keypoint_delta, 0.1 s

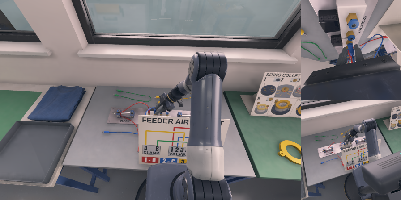R 38 700 477, -66 73 -18, 25 -2 -97, 25. Base. Camera 781, 0 78 63, 100 0 0

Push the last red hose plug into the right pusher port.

R507490502500500500500500500 B500500500
